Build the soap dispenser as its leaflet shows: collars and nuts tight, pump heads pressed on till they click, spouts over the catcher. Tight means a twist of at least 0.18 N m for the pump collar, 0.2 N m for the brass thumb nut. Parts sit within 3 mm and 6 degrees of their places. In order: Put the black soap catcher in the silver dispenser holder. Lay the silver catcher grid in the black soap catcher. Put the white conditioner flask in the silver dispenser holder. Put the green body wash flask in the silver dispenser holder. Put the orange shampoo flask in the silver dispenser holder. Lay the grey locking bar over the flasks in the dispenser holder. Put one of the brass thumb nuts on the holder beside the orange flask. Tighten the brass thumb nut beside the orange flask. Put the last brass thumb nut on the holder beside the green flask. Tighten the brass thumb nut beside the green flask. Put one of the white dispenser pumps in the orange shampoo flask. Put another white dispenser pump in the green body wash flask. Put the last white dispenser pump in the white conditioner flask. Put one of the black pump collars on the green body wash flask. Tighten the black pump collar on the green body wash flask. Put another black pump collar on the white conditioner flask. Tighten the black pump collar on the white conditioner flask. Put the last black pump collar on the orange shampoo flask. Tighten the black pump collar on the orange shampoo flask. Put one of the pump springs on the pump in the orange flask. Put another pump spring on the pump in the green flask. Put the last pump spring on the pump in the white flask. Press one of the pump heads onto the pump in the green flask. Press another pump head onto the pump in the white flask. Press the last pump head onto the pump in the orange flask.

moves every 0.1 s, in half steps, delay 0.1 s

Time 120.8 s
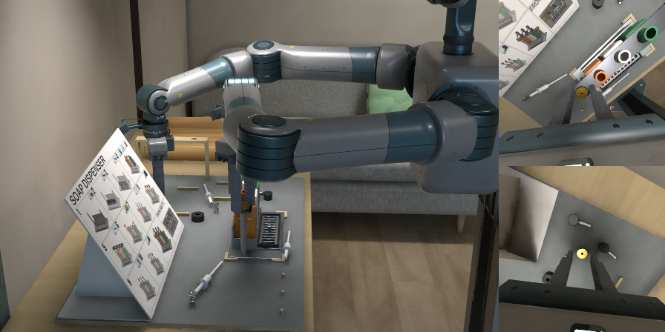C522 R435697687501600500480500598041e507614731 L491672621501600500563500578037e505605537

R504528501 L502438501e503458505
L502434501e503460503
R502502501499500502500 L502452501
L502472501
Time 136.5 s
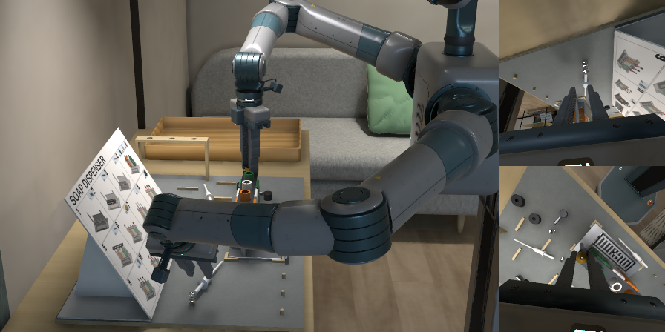C522 R495672677500600500539500408026e522583755 L470687574514576563402500522027e538622497

R502500501500648500500
R502500501500650500500e501478490
R502500501500650500500
R502500501500650500500e502472486
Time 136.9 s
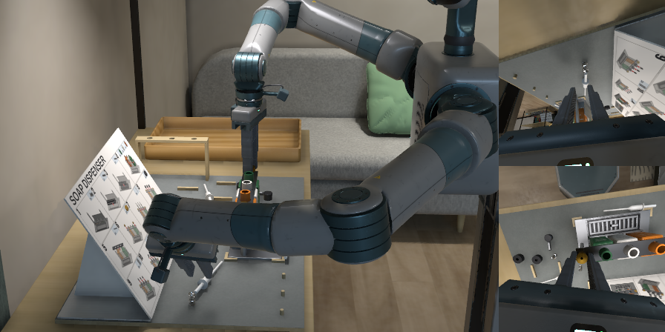C522 R495672677500600500447500415026e522578753 L470687574514576563402500522027e538621497

R501500502500648500500
R501500502500648500500
R501500502500628500500
R501500502500584500500
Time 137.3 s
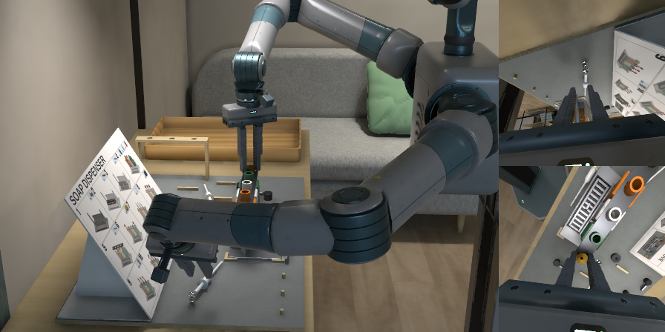C522 R495672677500600500404500472026e523575752 L470687574514576563402500522027e538622497

R501500502500542500500
hold
hold
hold
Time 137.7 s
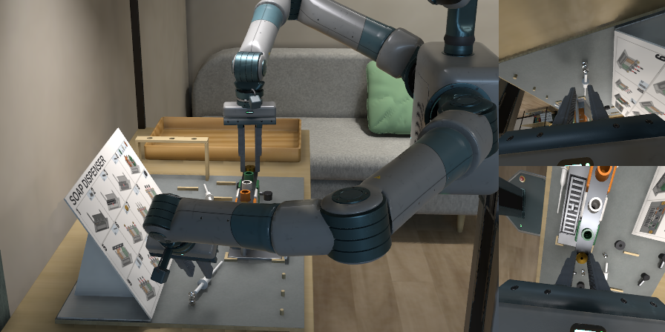C522 R495672677500600500400500498026e523573751 L470687574514576563402500522027e538622497

R502500501500500500515
R502500501500500500511
hold
hold
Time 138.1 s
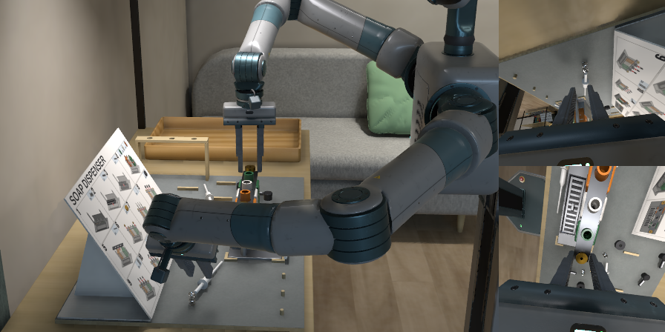C522 R495672677500600500400500499037e523573751 L470687574514576563402500522027e538622497

R503498503500494500500
R503498503500458500500e498506501
R503498503500414500500
R502498501500378500500
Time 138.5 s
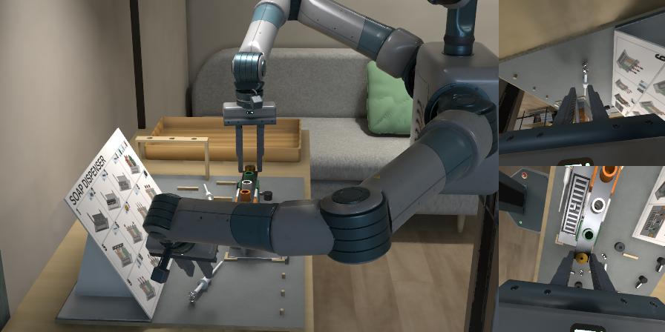C522 R495672677500600500402500480037e523574751 L470687574514576563402500522027e538621497

R502498501500360500500
R501498502500356500500e495528511
R503498503500354500500
R503498503498354499500
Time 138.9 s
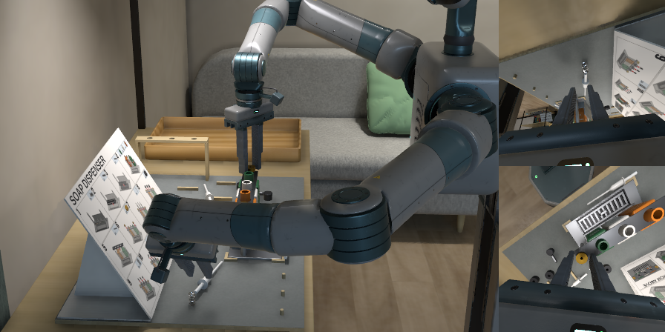C522 R495672677500600500446501416037e522578753 L470687574514576563402500522027e538621497

R504498501498354499500e495528509
R501500502498354499500
R501500502499352502500
R501500502499352502500e495522503
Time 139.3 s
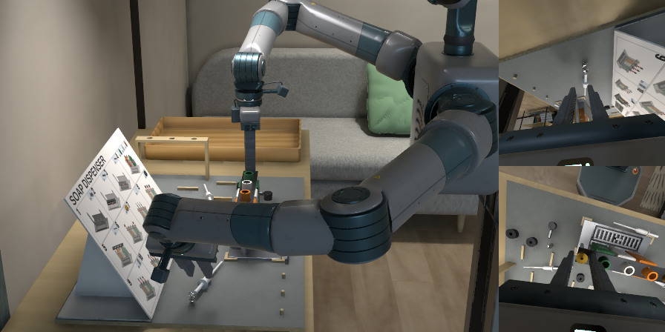C522 R495672677501600500515500401037e522582754 L470687574514576563402500522027e538621497

R502500501500354500500
R502498501500354500500
R504498501500354500500
R503498503498354499500e497522503
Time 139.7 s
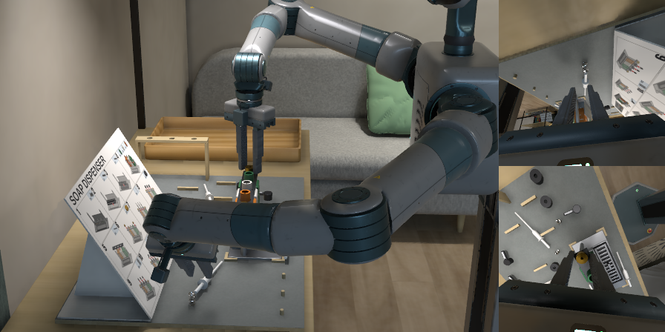C522 R495672677500600501583500445037e521585755 L470687574514576563402500522027e538621497

R503498503500354500500
R501500502500354500500
R502500501500352500500e496520501
R502500501500354500500
